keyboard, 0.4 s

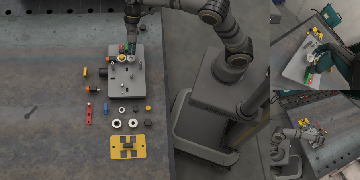R 1 1100 714, 0 100 0, -15 0 -99, 47, tips 13 10 104, 20 69 106, 5 69 105. Base. Camera 1215, 1 91 42, 100 -1 0

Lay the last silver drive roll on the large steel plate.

> a5 f9 s19 e1
